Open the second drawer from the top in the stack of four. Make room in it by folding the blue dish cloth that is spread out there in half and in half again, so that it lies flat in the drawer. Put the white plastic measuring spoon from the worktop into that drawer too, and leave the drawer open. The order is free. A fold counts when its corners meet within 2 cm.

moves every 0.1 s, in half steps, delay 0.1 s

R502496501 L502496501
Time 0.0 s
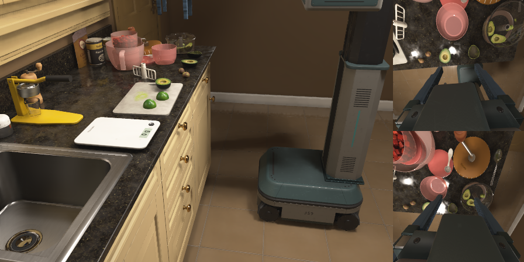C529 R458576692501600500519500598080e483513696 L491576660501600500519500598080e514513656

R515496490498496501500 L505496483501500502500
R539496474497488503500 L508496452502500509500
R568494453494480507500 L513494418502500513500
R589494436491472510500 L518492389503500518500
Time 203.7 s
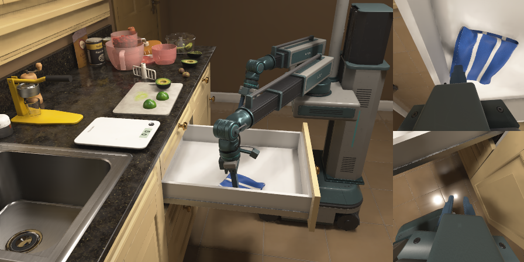C529 R550688621473591467423500563024e586631658 L531693487516599497523499597000e536631509

L529500486505510518500
L537500480506514523500
L535498481504514522500
L522496490502508513500
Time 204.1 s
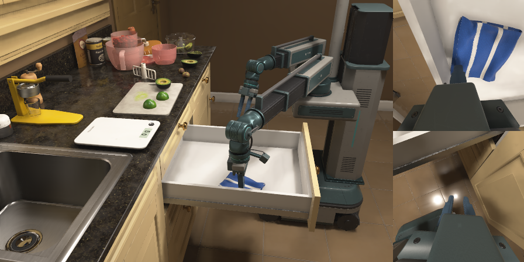C529 R550688621473591467423500563024e586631658 L536694485506600499529499596000e546631505

hold
hold
hold
L501498502
R502508501e501510498 L501506502e502510501
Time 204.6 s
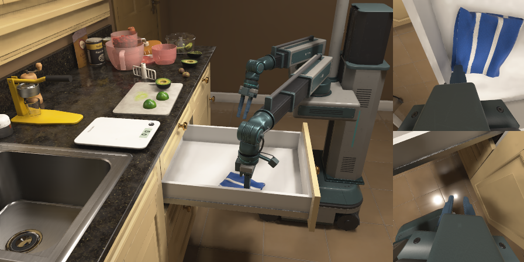C529 R550688621473591467423500563024e586631658 L538694483500600500533500594000e552631504

R502522501e501524498 L500520500e502524501
R500530500e500532500 L500528500e502532501
R500524500e500526500 L502522501e502526501
hold
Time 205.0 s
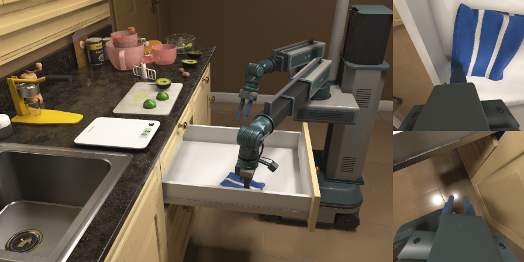C529 R550693621473591467423500563024e586635658 L538699483500600500533500594000e552635504

hold
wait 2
L499500504
L497500503
L494500505
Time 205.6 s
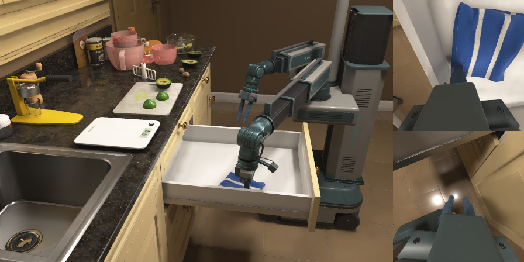C529 R550693621473591467423500563024e586636658 L538699483500600499533501594000e552636504

L492500506
hold
hold
hold
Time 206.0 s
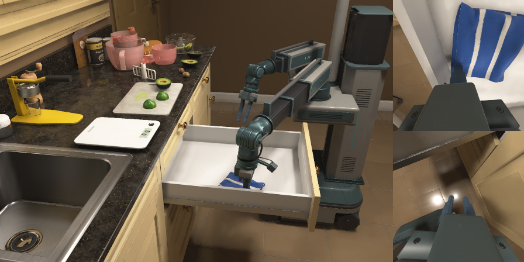C529 R550693621473591467423500563024e586636658 L538699483500600499532501595000e551636504

R499494502 L495496503
R500484500e500484500 L495484503e502484501
R500470500e500472500 L497470503e502472501
R499466502e500470500 L499464504e502470501
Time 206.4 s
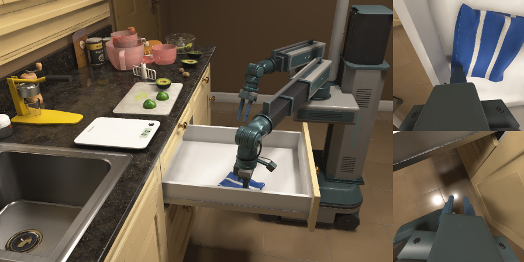C529 R550691621473591467423500563024e586635658 L537697484500600500533500595000e551635504

R501478502e500480500 L501476502499500502500e502480501
hold
hold
hold
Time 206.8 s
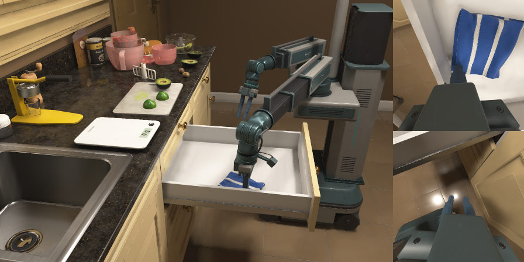C529 R550688621473591467423500563024e586631658 L537694484499600500533501595000e551631505

hold
R499496502 L499494502
R499490502 L499490502
R502482501e500484500 L501480502e500484500
R502472501e501476498 L502470501e501476498
R502464501e501466498 L502462501e501466498
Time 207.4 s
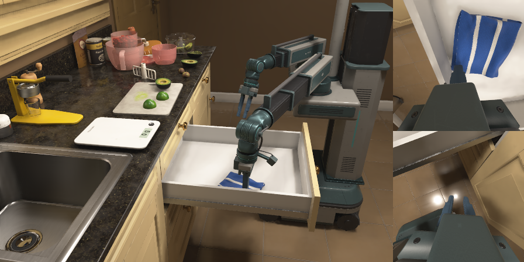C529 R550686621473591467423500563024e586630658 L537692484499600500533501595000e551630505

R499456502e502460501 L500454500e499460498
R501446502e503456503 L501444502e500456500
R501438502e507454506 L501438502e500454500
R502442501e505456504 L502438501e500456500
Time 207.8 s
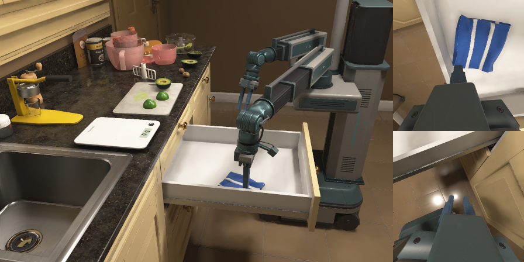C529 R550677621473590467423500563024e586621659 L537683484499600500533501595000e551621505

R500442500e502456501 L500438500e499456498
R500442500e502456501 L500436500e499456498
R501442502e502456501 L501438502e500456500
R501444502e502456501 L501438502e500456500
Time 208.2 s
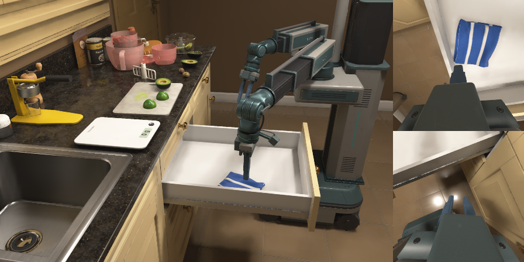C529 R550666621472590466423500563024e587611659 L537673484499600500533501595000e551611505

R502444501e500456500 L501438502e500456500
R502444501e500456500 L500438500e499456498
R502444501e500456500 L500438500e499456498
R501444502e500454500 L502438501e501454498
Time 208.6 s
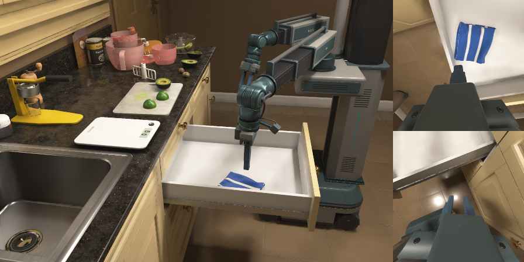C529 R550656621472590466423500563024e587601659 L537663484499600500533501595000e551601505

R499444502e500456500 L501440502e500456500
R499442502e501456502 L501436502e500456500
R502442501e502454501 L499438502e498454499
R502442501e502454501 L502436501e501454498
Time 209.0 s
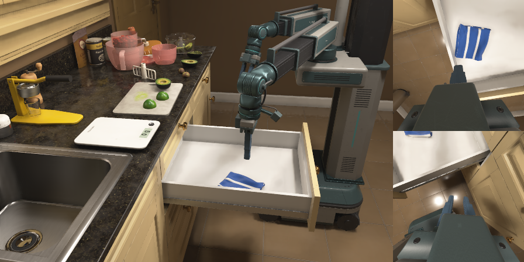C529 R550646621472590466423500563024e587591659 L537653484499600500533501595000e551591505

R502442501e502454501 L502436501e501454498
R501444502e500456500 L501438502e501456498
R501444502e500456500 L501438502e498456499
R499442502e500454500 L501436502e499454498
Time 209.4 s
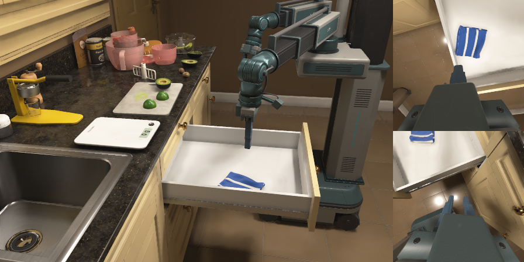C529 R550636621472590466423500563024e587581659 L537643484499600500533501595000e551581505

R499442502e500456500 L502438501e499456498
R502446501e499456498 L500440500e499456498
R502454501e496456493 L500448500e499456498
R502466501e495464494 L501460502e499464498
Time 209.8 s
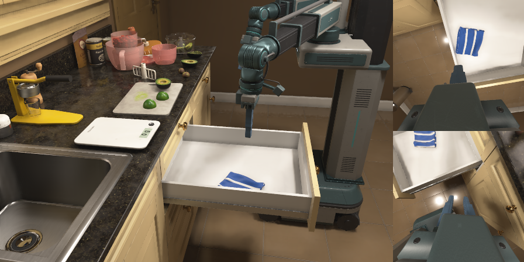C529 R550627621473590467423500563024e587571659 L537633484499600500533501595000e551571505

R501480502e499480498 L501476502e500480500
R501492502
hold
hold
R477488516495506509494 L496496493495500503540
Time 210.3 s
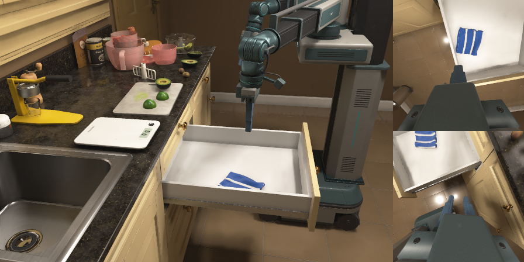C529 R550623621473591467423500563024e586566658 L537629484499600500533501595000e551566505

R447478532493514519500 L490494483488500505540
R421468550488522526500 L485492473481500507540
R403458561485528531500 L481490465478500510540
R396450566484528533500 L480488461476500510540
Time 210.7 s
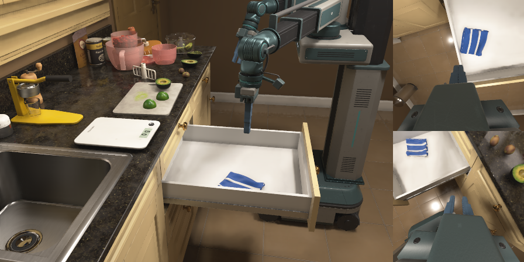C529 R540620627460585466429495570018e585566664 L535629480496600492533509594006e551566506

R396448566484528533500 L480486461476500510529
R393448567485528531500 L480482463476500510500
R395448567486528527500 L481480465478500510500
R394450565486526525500 L483480466478500510500
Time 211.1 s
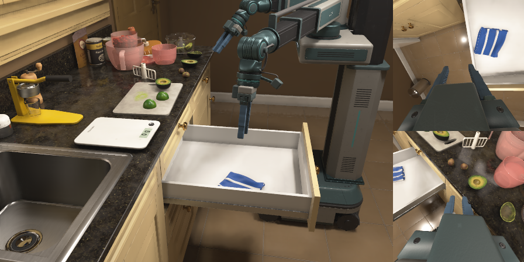C529 R517610640436570467446490584018e579566674 L531627471490596476531527591050e551566507

R394452565485526523500 L483478466478500510500
R392454564484526520500 L483476466479500508500
R389456566482528518500 L483474466479500508500
R388460563481528515500 L482472468481500509500
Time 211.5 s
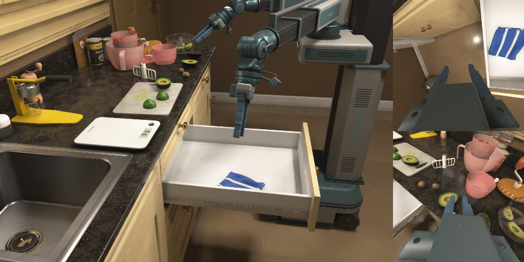C529 R494601654420555474465493593018e567566680 L527623464483591461529542586050e551566509

R388464561480528513500 L484472468481500509500
R387470561476528510500 L484470468481500509500
R385476560473528507500 L484468468479500508500
R383486558468528501500 L483466466479500508500
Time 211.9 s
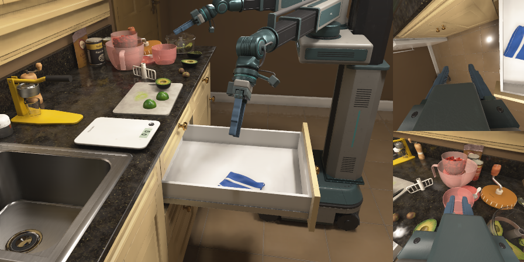C529 R470594666412544484485506599018e549566684 L523619457478583449526556579050e551566509

R384498554466528496500 L483464466478500510500
R384518548465530486500 L481462463478500510500
R390540541472530475500 L481460463478500510500
R416564530490526464500 L481460463478500510500
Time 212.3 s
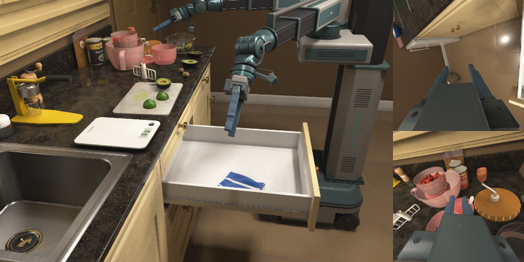C529 R444595677411545492506530595018e524566688 L519612449473573437522569569050e550566509

R446580522511518453500 L485460466481500509500
R479578515525510451500 L487466473483500508500
R501566513530502453500 L491472481486500506500
R512546510526498462500 L495478488491500504500
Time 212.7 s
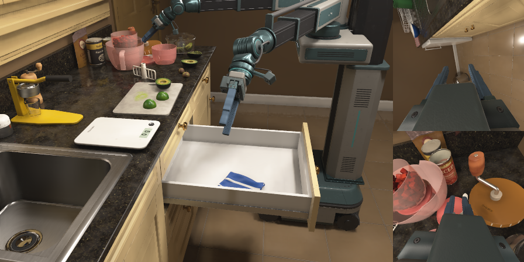C529 R430610682429570506528520594018e500566684 L515605441469562428518578560050e548566507

R513528506519498472500 L498484493495500503500
R510512503509500484500 L501488498498500501500
L502492501
R503496503501500498500
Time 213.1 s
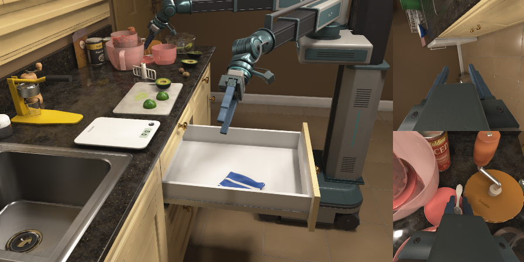C529 R432618683444581517530501595018e492566680 L514603439468558425516582556050e548566507

hold
R502496501
R502504501497500495500
R502512499495502488500
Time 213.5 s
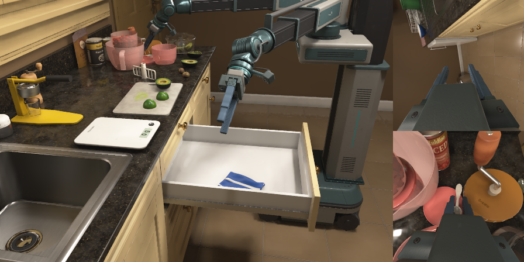C529 R432618683445582517530500595018e491566679 L514603439468558425516581556050e548566507

R502520499493504481500
R503526497491506474500
R502530499489504468500
R502528501487502465500
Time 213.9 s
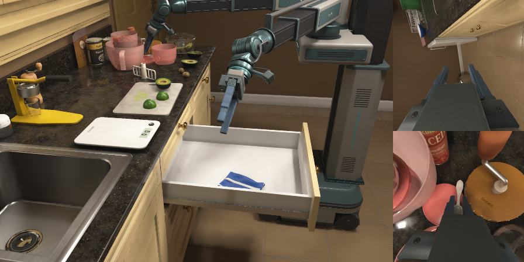C529 R433622682457589514532500595018e484566680 L513603439468558425516581556050e548566507

R501520502488500469500
R504512501492500477497
R504504501496500486500
hold
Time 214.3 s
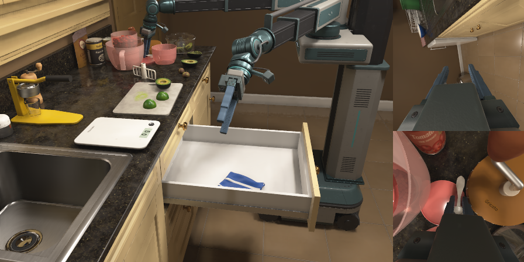C529 R433627682478597508533500594018e471566684 L513603439468558425516581556050e548566507

R502498501498500499497
hold
R501496502500500500497
hold
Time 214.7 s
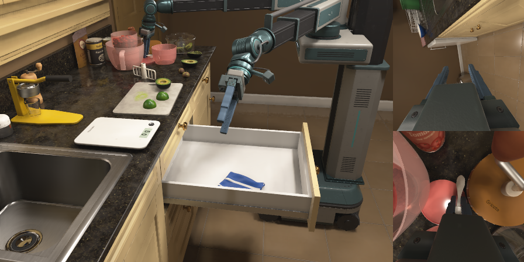C529 R433628682480598507533500594013e470566684 L513603439468558425516581556050e548566507

R502496501499500502497
hold
R504496501500500500500
hold
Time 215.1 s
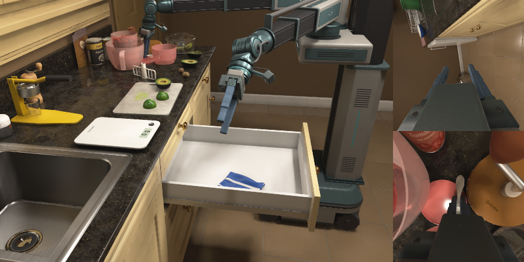C529 R433628682480598507533501594009e470566684 L513603439468558425516581556050e548566507

hold
hold
hold
R501496502
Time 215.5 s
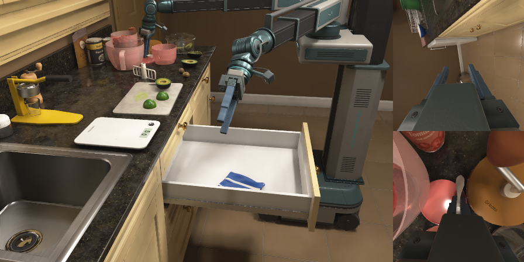C529 R433628682480598507533500594009e470566684 L513603439468558425516581556050e548566507

hold
R503496503
hold
hold
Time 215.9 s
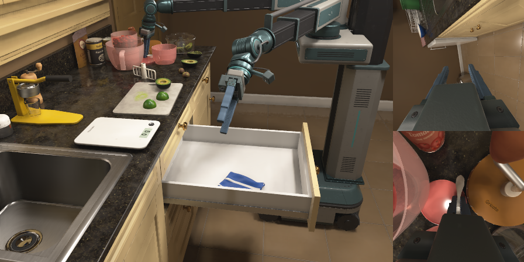C529 R433628682480598507533500594009e470566684 L513603439468558425516581556050e548566507

hold
hold
hold
R502488501506500516500
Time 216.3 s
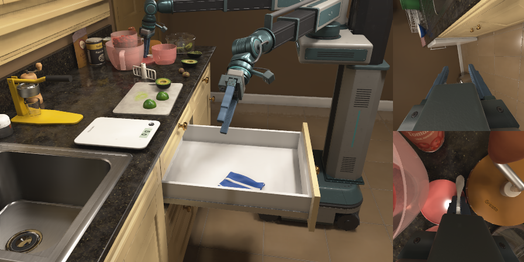C529 R433628683480598507533500594009e470566684 L513603439468558425516581556050e548566507

R502474501511500532500
R504454501517500549500
R502430501522498561500
R500410500522492567500
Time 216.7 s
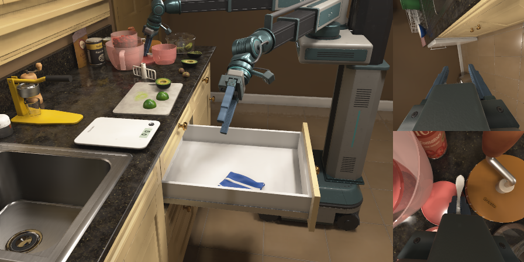C529 R433623683460591514533500594009e482566680 L514603439468558425516582556050e548566507

R499394496522486567500
R507384492523482565500
R523378479523478563500
R547386466522476554500
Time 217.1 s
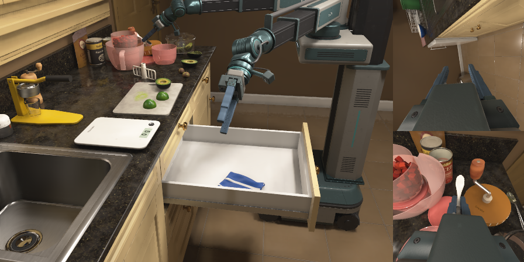C529 R433604681422559521525499597008e506566676 L513603439468558425516582556050e548566507

R568402451521476543500
R582428432516478532500
R588456419509480519500
R586482411504480507500
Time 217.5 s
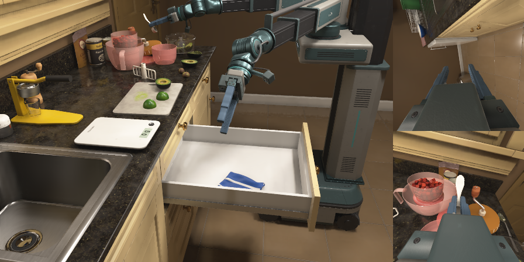C529 R446585671405529512509491599009e529566673 L514603439468558425516582556050e548566507

R582500403501482498500
R579512400500482492500
R575522399499482487500
R572528402500482485500
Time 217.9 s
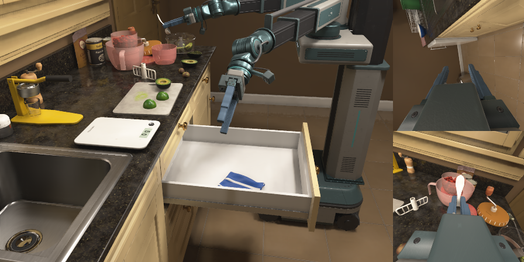C529 R463584651404529499496490599009e546566663 L514603439468558425516582556050e548566507

R571532400503482482500
R571536400504482480500
R569540399504482478500
R566544401507482477500
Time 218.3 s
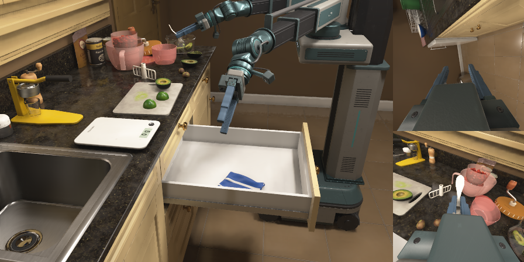C529 R478591630409540488482489598009e556566652 L514603439468558425516582556050e548566507

R564544402509482476500
R566548401510480474500
R566548401510480472500
R564550402512480472500
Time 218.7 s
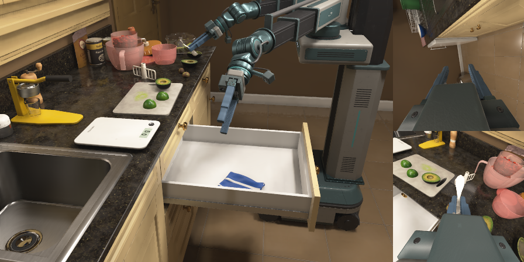C529 R492601608419556479467487594009e562566638 L514603439468558425516582556050e548566507

R563550404513480470500
R563552404515478469500
R565552404516478465500
R565550404517478463500
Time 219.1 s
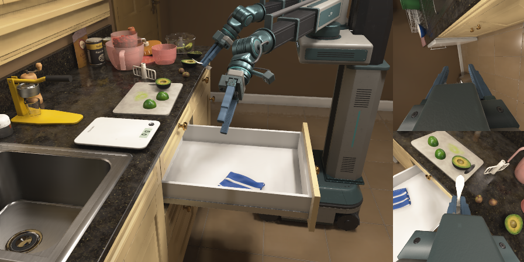C529 R506612587437573475451487586009e563566622 L514603439468558425516582556050e548566507

R567548405517478461500
R572546404519478457500
R568538407519480456500
R557526427515482463500
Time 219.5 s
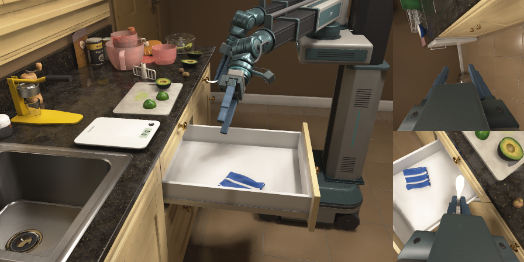C529 R521623566464591479435492576009e559566600 L514603439468558425516582556050e548566507

R542514448510486472500
R524504476504492485500
R508498494502498494500
hold
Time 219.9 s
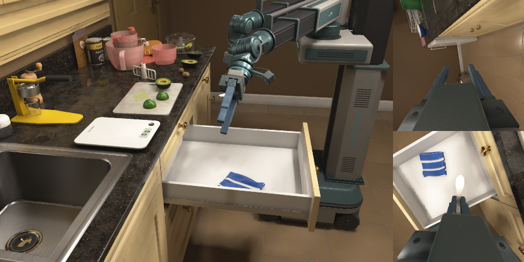C529 R530628554485598484427500568009e554566585 L514603439468558425516582556050e548566507

hold
hold
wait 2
R498496501
hold
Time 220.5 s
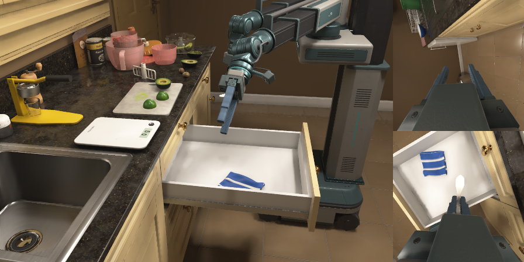C529 R530628554485598485427500568009e553566585 L514603439468558425516582556050e548566507

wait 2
L502496501
R501504502e501508498 L502502501e501508496
R501512502e501518498 L502512501e501518498
R502522501e501526498 L501522502e501526498
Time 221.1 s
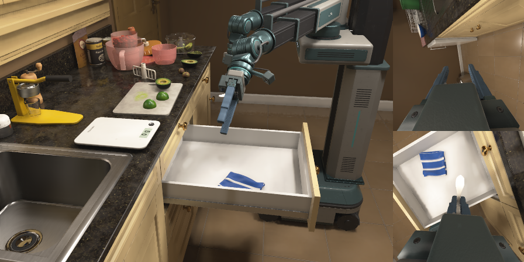C529 R529628554485598485427500568009e553567585 L514603439468558425516581556050e548567507

R502530501e499534498 L501530502e501534498
R502540501e499540498 L501536502e501540498
R501546502e497544497 L501544502e499544496
R501554502e495546494 L502552501e498546493
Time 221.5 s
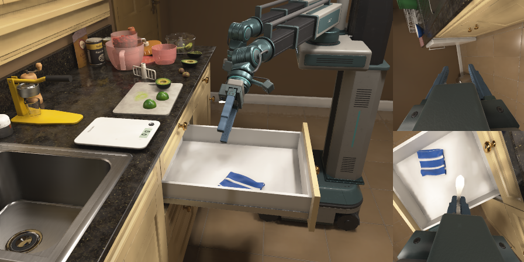C529 R529635554485598485427500568009e553574585 L514610439468558425516581556050e548574507

R501556502e495544494 L502552501e498544493
R502552501e497546495 L502548501e499546496
R502554501e499544498 L501546502e499544498
R502552501e499544498 L501544502e501544498
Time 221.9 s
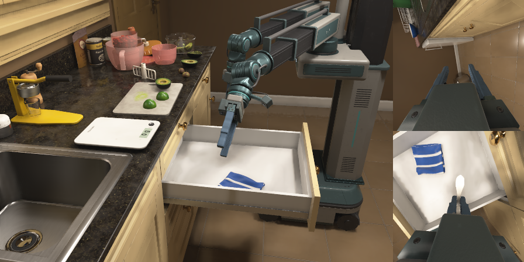C529 R529646554486598485427500568009e553584585 L514622439468559426517580557050e548584506

R501552502e499546498 L501544502e501546498
R501552502e499544498 L501544502e501544498
R501552502e499546498 L501544502e499546498
R500552500e499544498 L502544501e499544496
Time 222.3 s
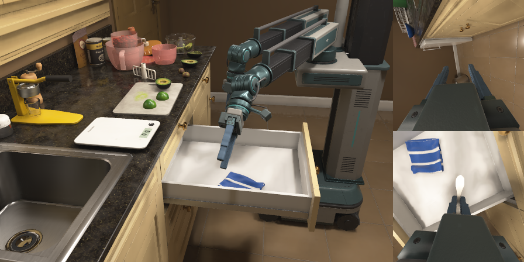C529 R529656555486598485427500568009e553594585 L514631439468559426517581557050e548594506

R500552500e499544498 L502544501e499544496
R502552501e499544498 L502546501e499544496
R501552502e501544498 L501544502e499544498
R501554502e499544498 L501548502e499544496
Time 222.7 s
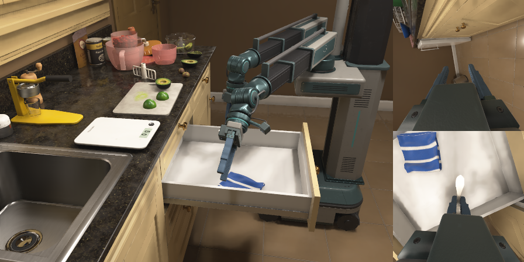C529 R529666554486598485427500568009e553604585 L514641439468559426517581557050e548604506

R501554502e499546498 L501548502e499546496
R502552501e499544498 L502544501e499544498
R502552501e499544498 L502544501e499544498
R502552501e499544498 L502544501e499544498
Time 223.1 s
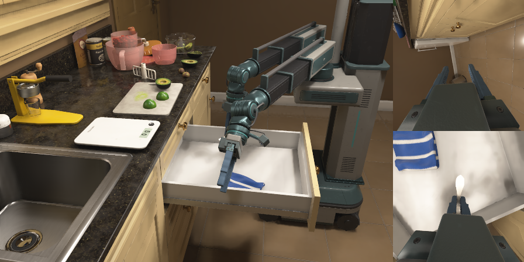C529 R529676555486598485427500568009e553614585 L514651439468559426517580557050e548614506

R499554502e499544498 L501546502e499544498
R499554502e499544498 L501546502e499544498
R502552501e499544498 L499546502e499544498
R502552501e501544498 L500544500e499544498
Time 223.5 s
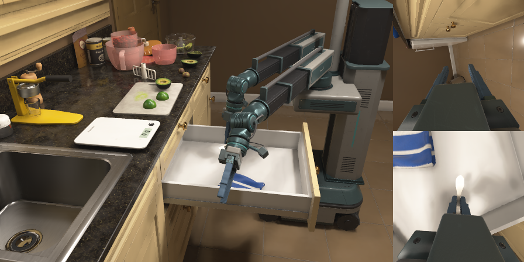C529 R529686555486598485427500568009e552624585 L514661439468559426517580557050e548624506

R502548501e500544500 L502540501e501544498
R499540502e503544503 L502532501e501544502
R501528502e501534502 L501522502e501534502
R502514501e500518500 L501512502e500518500
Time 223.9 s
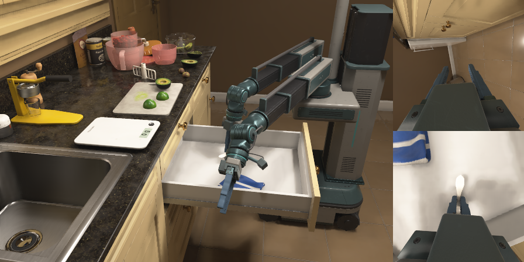C529 R529695555486598485427500568009e553634585 L514671439468558425516581556050e548634506

R502502501
hold
hold
R499496502500500500527
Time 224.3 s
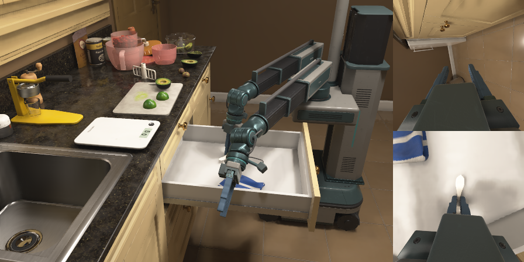C529 R529698555485598485427500568009e553636585 L514673439468558425516582556050e548636507

hold
hold
R502496501
hold
